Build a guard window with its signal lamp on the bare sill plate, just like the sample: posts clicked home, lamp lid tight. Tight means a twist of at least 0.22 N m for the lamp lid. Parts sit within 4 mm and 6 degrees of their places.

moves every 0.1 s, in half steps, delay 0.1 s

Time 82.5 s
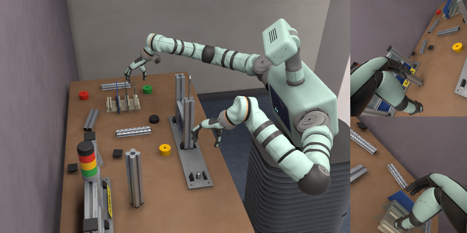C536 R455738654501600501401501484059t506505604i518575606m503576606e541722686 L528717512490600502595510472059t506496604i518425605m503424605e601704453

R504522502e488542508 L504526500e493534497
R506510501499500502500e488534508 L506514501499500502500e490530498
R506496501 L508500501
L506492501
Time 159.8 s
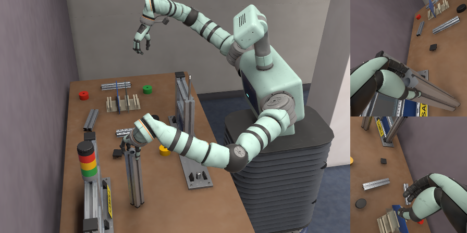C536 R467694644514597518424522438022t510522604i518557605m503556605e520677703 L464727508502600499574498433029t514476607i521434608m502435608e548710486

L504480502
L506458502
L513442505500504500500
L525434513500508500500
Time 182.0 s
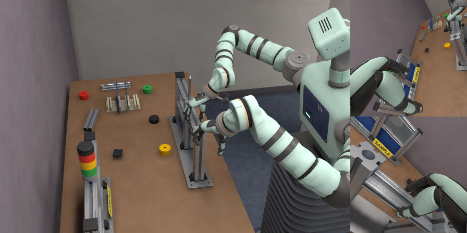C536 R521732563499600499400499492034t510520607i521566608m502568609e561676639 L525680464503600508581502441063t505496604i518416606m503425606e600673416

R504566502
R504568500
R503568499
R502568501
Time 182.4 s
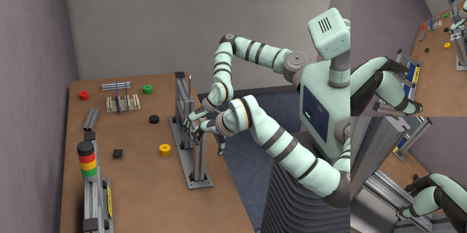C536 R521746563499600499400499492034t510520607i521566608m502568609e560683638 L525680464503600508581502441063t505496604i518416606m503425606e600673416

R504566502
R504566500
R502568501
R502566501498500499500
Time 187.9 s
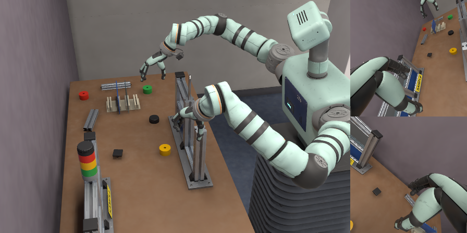C536 R476697594499600498400499492064t505504604i518586605m504575605e541666660 L507680485503600508581502441063t505496604i518416606m503425606e579673440

B531447501
B529449500
B527453500
B524460500
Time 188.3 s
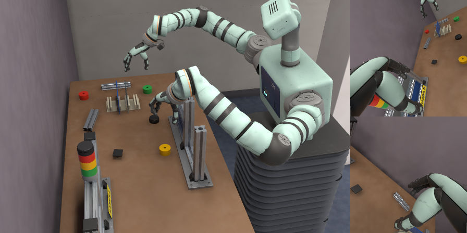C536 R458697615500600498400499492064t505504604i518586605m504575605e524666679 L490680505504600508581502441063t505496604i518416606m503425606e563673459

B519468500
B513477500
B507488500
hold
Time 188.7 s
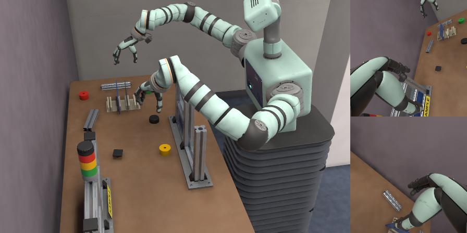C536 R448697626500600498400499492064t505504604i518586605m504575605e516666689 L480680517504600507581501441063t505496604i518416606m503425606e556673468

hold
hold
hold
hold
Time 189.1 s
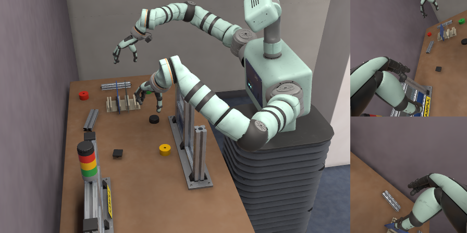C536 R449696625499600498400499492064t505504604i518586605m504575605e516666689 L481680515503600508581502441063t505496604i518416606m503425606e555673469

hold
hold
hold
R492512509t508501500i500498500m500497499
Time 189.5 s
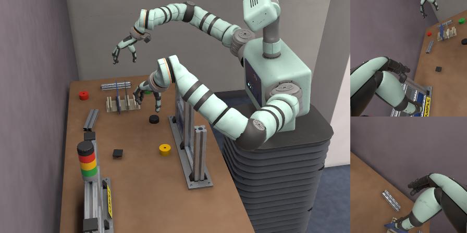C536 R448697626499600498400499492064t505504604i518586605m504575605e516666689 L480680516504600508581502441063t505496604i518416606m503425606e555673469

R477530523t508506500i500493500m500492499
R469546537t506510500i500490500m500488500
R464558550t502512500m500488500
R462570560t501511500i500492499m500493500
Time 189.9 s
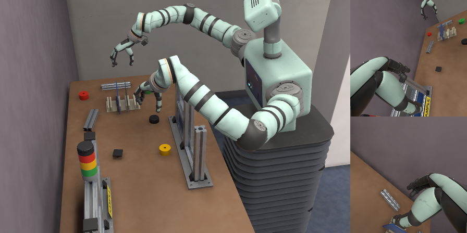C536 R443705631500600498400500492049t512510604i518577606m504567605e516672691 L480680516503600508581502441063t505496604i518416606m503425606e555673469

R461578566t500503500i500489500m500495500
R465584572500498500500t500502500i500488500
R467584577502494501500t500502500i500488500
R473586584502494501500i500495500m500499500
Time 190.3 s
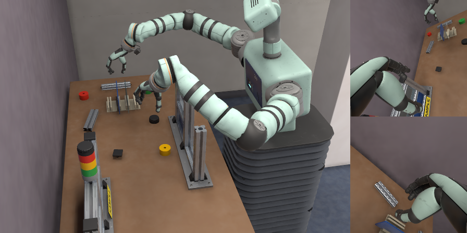C536 R434724646500600498400500490034t513517604i518566606m504560605e518681694 L480680516503600508581502441063t505496604i518416606m503425606e555673469

R479584585502492501500t500499500i500497500 L502498501
R484574578502492501500t501507499i500495499m500496499
R490566570502494501500t500501500i500497500m500499500
R497554558501494503500t500507499i500495499m500498500
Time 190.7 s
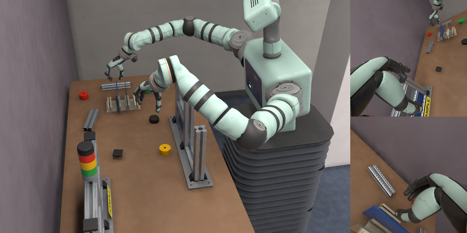C536 R428742664501600499401501484026t513520604i518559605m504558605e520690697 L480680516503600508581502441063t505496604i518416606m503425606e555673469

R502542542502496501500t500498501i500500501m500502501
R502532525502498501500i500501500
R504524510
R503512503
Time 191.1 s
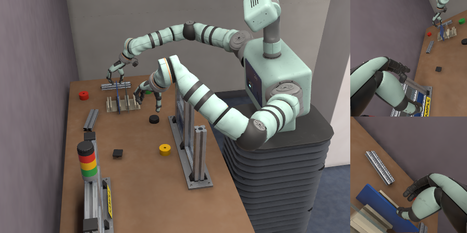C536 R428752672500600500402500481026t513520605i518558605m504559605e521694698 L480680516503600508581502441063t505496604i518416606m503425606e555673469

R502502501
hold
hold
hold
hold
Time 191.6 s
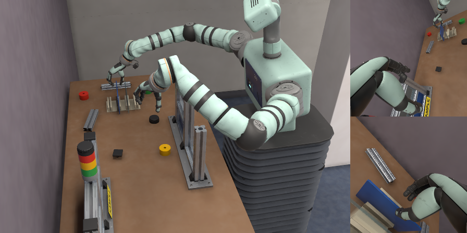C536 R428753673500600500402500482027t513520605i518559605m504559606e521694697 L480680516503600508581502441063t505496604i518416606m503425606e555673469

R503496497
hold
hold
hold
R502506501500492500500
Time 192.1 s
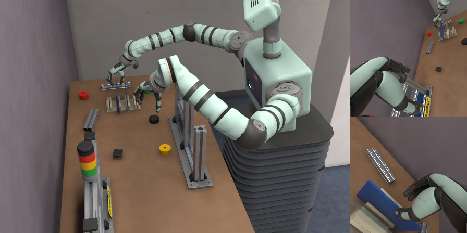C536 R428753672500600500402500482027t513520605i518559605m504559606e521694697 L480680516503600508581502441063t505496604i518416606m503425606e555673469

R501516503502484501500
R501528503502488501500e492516488
R503534503500494500500
R502534501
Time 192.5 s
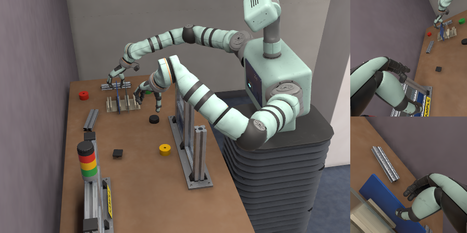C536 R428759673500600501404501473027t513520605i518559605m504559606e520698696 L480680516503600508581502441063t505496604i518416606m503425606e555673469

R503528497500498500500
R504514500
R503502499
hold
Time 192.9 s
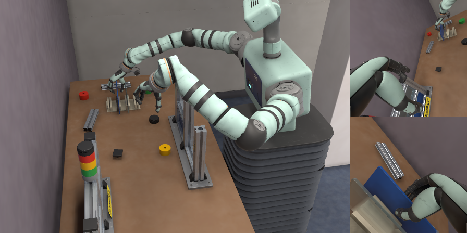C536 R428764673501600501404501472027t513520605i518559605m504559606e519700695 L480680516503600508581502441063t505496604i518416606m503425606e555673469

hold
Rt500508500i500496501m500495500
Ri501496500
Rt500508500i501496500m499495500
Rt501509499i500495500m500494499
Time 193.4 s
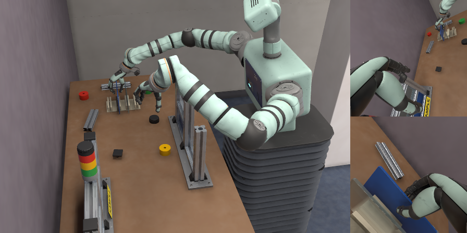C536 R428764673501600501404501472016t513526605i519556605m503555606e519700695 L480680516503600508581502441063t505496604i518416606m503425606e555673469

Rt501509499m500494499
Rt501508499i500496500m500494499
Ri500494499m500494498
Ri500494498m500494498
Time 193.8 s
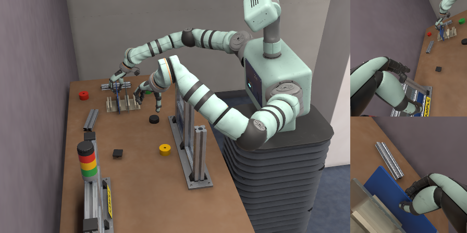C536 R428764673501600501404501472003t514535604i518551606m503549605e519700695 L480680516503600508581502441063t505496604i518416606m503425606e555673469

Rt500503499i499494499m501494498
Rt500504498i499494498m501494497
Rt499505498m501493497
Rt499507498i499493498
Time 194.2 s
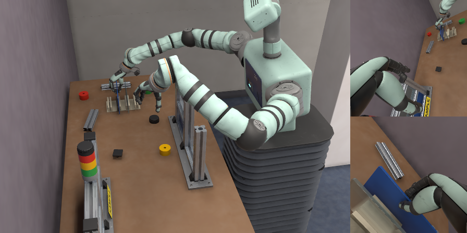C536 R428764673501600501404501472000t514533604i518547605m504545603e519700695 L480680516503600508581502441063t505496604i518416606m503425606e555673469

R503492499t499510496i499493498m500493497
R503478499t499512495m499493496
R504462500
R505442498
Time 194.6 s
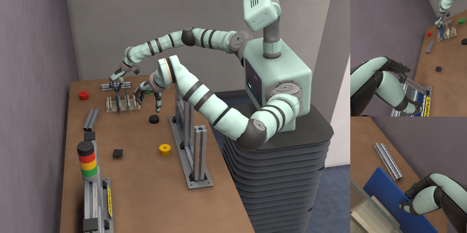C536 R428760673500600501404501472000t513533604i517545605m503544603e520698696 L480680516504600508581502441063t505496604i518416606m503425606e555673469

R507426494
R512410481
R518400468t499506499i501494498m501498499
R522394453t499509498i501493497m501496499
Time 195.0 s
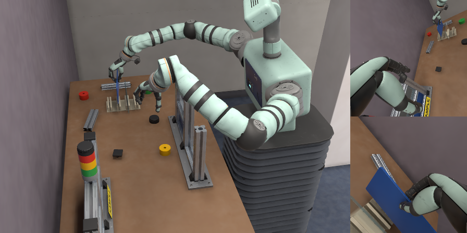C536 R430742670500600501404500473000t513533604i517546605m502543603e522689699 L480680516504600508581502441063t505496604i518416606m503425606e555673469

R526392439498498499500i500492497m501495498
R532398429t500512496i499492496m501494497
R539408423t501515494m502493495e497454492
R543416414500498500500t501517493i499492496m502493495
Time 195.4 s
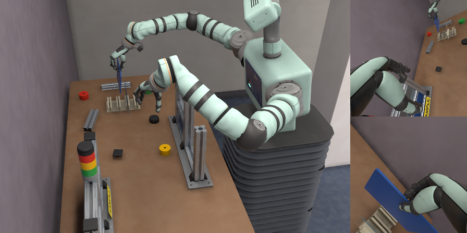C536 R437721655500600500404500472000t513532605i518544604m503543603e523678700 L480680516504600508581502441063t505496604i518416606m503425606e555673469

R543420409
R543424403498498499500
R544430401t499506497i499495498m499498499
R542444407t499506498m499497499
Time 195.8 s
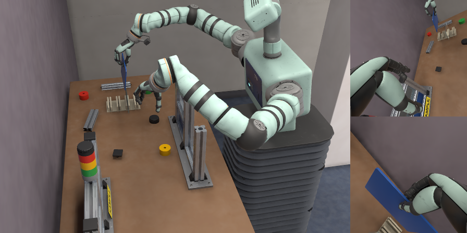C536 R446705634500600500404500471000t513532605i518544604m505543603e520671695 L480680516504600508581502441063t505496604i518416606m503425606e555673469

R537460418m499496499
R529474432498498499500i500496498m500494498
R522482448m500494497
R514488473m500494496
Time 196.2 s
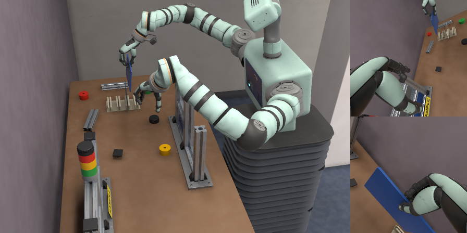C536 R452699619500600499405500470000t513531605i518544604m504542603e516668688 L480680516504600508581502441063t505496604i518416606m503425606e555673469

hold
hold
hold
hold
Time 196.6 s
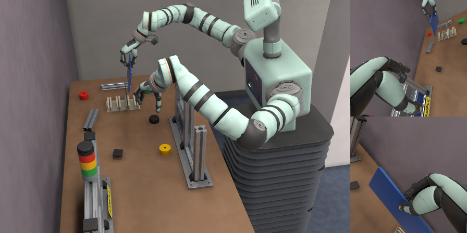C536 R453698618500600499405500470000t513530605i518544604m504541602e515668688 L480680516503600508581502441063t505496604i518416606m503425606e555673469

hold
R502498501
hold
hold
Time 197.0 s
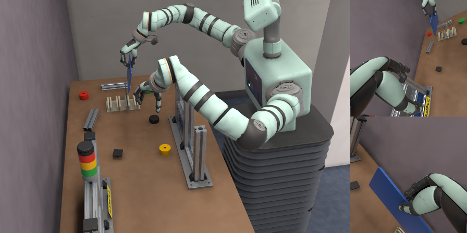C536 R453699618500600499405500470000t513530605i518544604m504541602e515668688 L480680516503600508581502441063t505496604i518416606m503425606e555673469

hold
B499502500
B495510500
B488520500
B482529501
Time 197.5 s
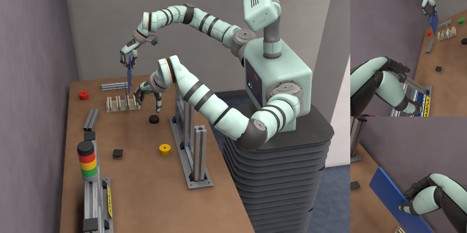C536 R454699617501600499405500470000t513530605i518544604m504541602e519668684 L481680515504600507581501441063t505496604i518416606m503425606e559672465

R514488488 B478538501
B474546501
B471551501
B469554501
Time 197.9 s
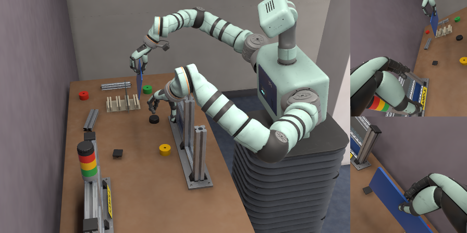C536 R469698599500600499405500470000t513530605i518544604m504541602e533668667 L496680497503600508581502442063t505496604i518416606m503425606e574672447

B469555501
B469553501
B471550501
B474545501
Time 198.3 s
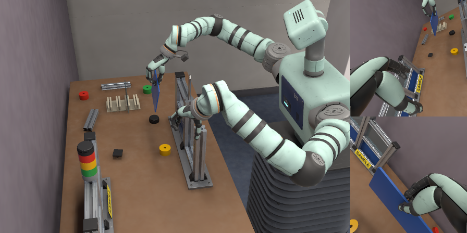C536 R486698578500600499405500470000t513530605i518544604m504541602e550668646 L514680476503600508581502442063t505496604i518416606m503425606e591673427

B478538501
B483529501
B489519500
B495509500
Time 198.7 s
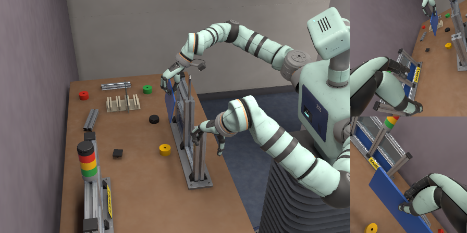C536 R498698563500600500405500469000t513530605i518544604m504541602e560668634 L527680461503600508581502442063t505496604i518416606m503425606e601673415

hold
hold
hold
hold
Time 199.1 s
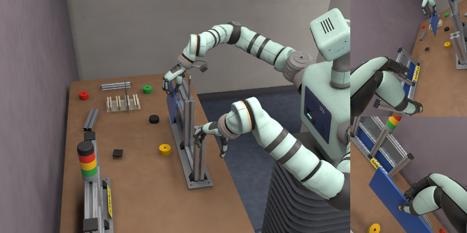C536 R498699564500600499405500469000t513530605i518544604m504541602e561668634 L526680462504600508581501442063t505496604i518416606m503425606e602673415

hold
hold
hold
hold
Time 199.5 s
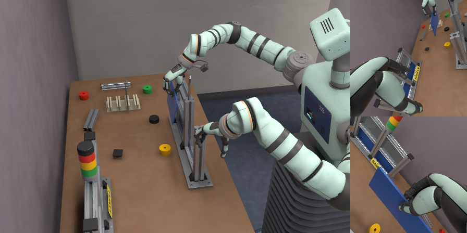C536 R499698563500600499405500469000t513530605i518544604m504541602e561668634 L527680461503600508581502442063t505496604i518416606m503425606e602673415

R522494499
R546488494
R566480493
R576478495
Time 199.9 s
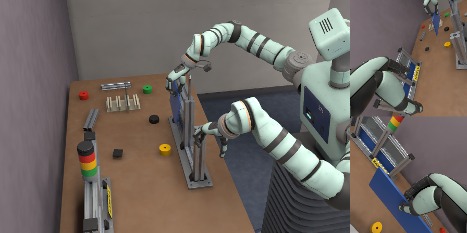C536 R505697562500600499405499469000t513530605i518544604m504541602e563666637 L527680461504600508581502442063t505496604i518416606m503425606e602672415

R571480502
R557484505
R537496505
R518508503
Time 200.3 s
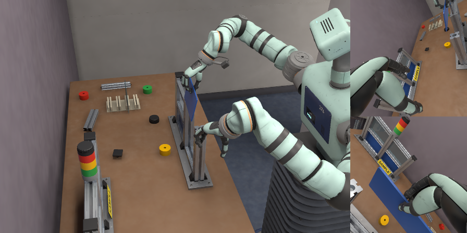C536 R519694563499600499405499469000t513530605i518544604m504541602e568663641 L527680461503600508581502442063t505496604i518416606m503425606e602673415

R507508503
hold
hold
R503496499
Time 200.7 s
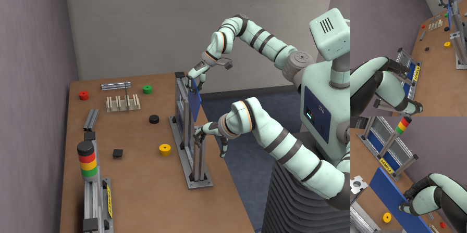C536 R520696563500600499405500469000t513530605i518544604m504541602e568663641 L527680461503600508581502442063t505496604i518416606m503425606e602673415

R503496499501500498500
R501498498503500493500
R500498496505498487500
R498498495508496486500
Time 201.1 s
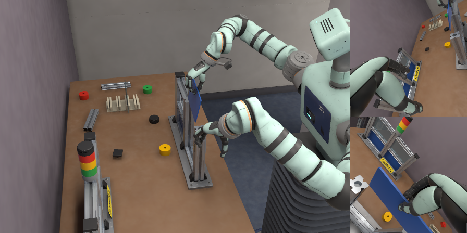C536 R520696563504600501405504469000t513530605i518544604m504541602e567662639 L527680461503600508581502442063t505496604i518416606m503425606e602673415

R499500493508496486500
R499500493506498485500
R500500496505498487500
R501504498503498493500
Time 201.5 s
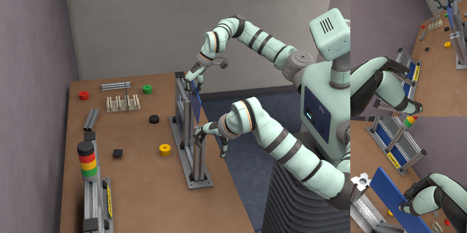C536 R519697562515599507407517467000t513530605i518544604m504541602e563662635 L527680461503600508581502442063t505496604i518416606m503425606e602673415

R503510499
R504510502
R504508502
R503504499
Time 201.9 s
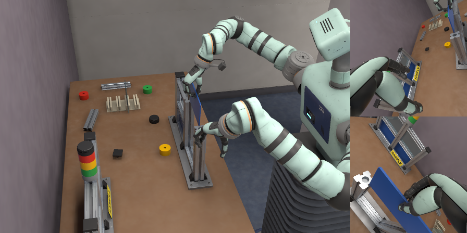C536 R519699561517598508408519467000t513530605i518544604m504541602e563663635 L527680461503600508581502442063t505496604i518416606m503425606e602673415

R502502496498500499500
R503504499496500498500
R502506505494500499500
R501508509494500499500
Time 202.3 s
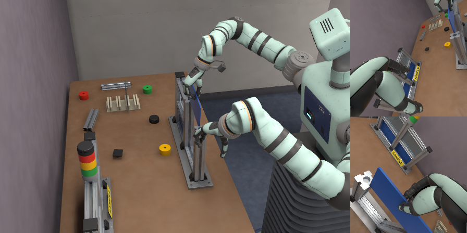C536 R519701561518598506408519467000t513530605i518544604m504541602e563664636 L527680461503600508581502442063t505496604i518416606m503425606e602673415

R501510507494500499500
R502512505494500499500
R502514505
hold
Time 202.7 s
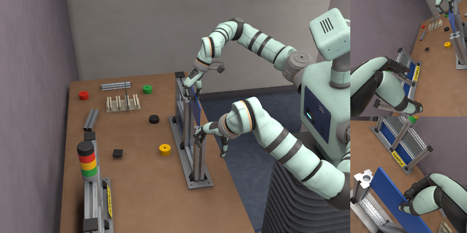C536 R519704562518598501408518466000t513530605i518544604m504541602e564666638 L527680461503600508581502442063t505496604i518416606m503425606e602673415

R502500501
hold
hold
R502500501
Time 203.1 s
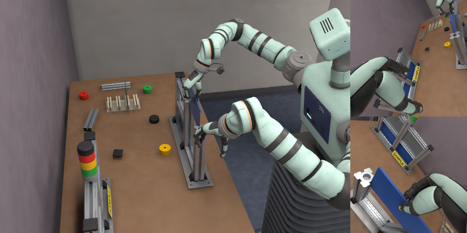C536 R519705563519598501408518466000t513530605i518544604m504541602e564666638 L527680461503600508581502442063t505496604i518416606m503425606e602673415

R502520501
R503540499
R503554499
R502562501
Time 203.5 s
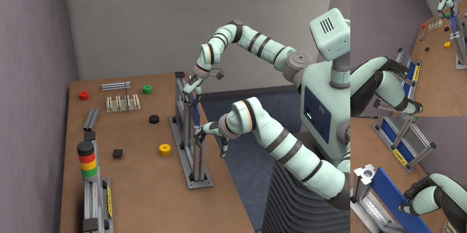C536 R519714562519598501408518466000t513530605i518544604m504541602e564670639 L527680461503600508581502442063t505496604i518416606m503425606e602673415

R502564501
R504564502
R504564502
R502564501500498500500
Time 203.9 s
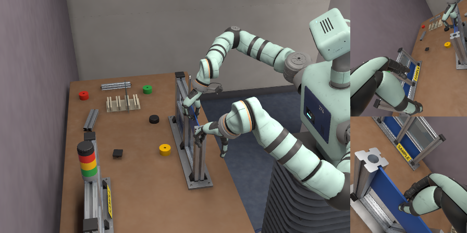C536 R519729563519598501408518466000t513530605i518544604m504541602e563677639 L527680461503600508581502442063t505496604i518416606m503425606e602673415

R502564501
R502564501500500500500
R503564499
R502562501500500500500
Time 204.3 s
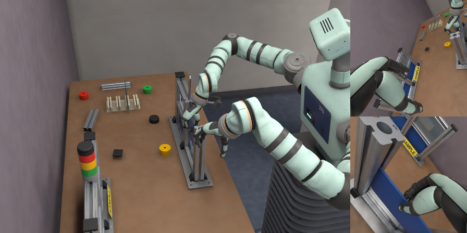C536 R519744563519598502408519465000t513530605i518544604m504541602e562685639 L527680461503600508581502442063t505496604i518416606m503425606e602673415

R502560501
R502554501
R503542499500500500500
R502530501
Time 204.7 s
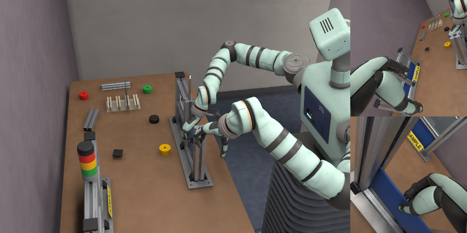C536 R519756562520598502408519465000t513530605i518544604m504541602e561692638 L527680461503600508581502442063t505496604i518416606m503425606e602673415

R502514501
hold
hold
hold
Rt498495500i500504501m500507503
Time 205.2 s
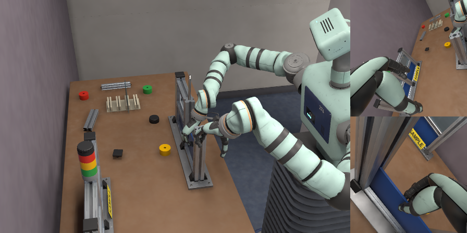C536 R519759563520598502408519465000t513530605i518543603m504541601e561694637 L527680461503600508581502442063t505496604i518416606m503425606e602673415

Rt499496499i499504500m500505500
Rt501498498
Rt500495499i499504500m500504500
Rt499493500i500505500m500506502
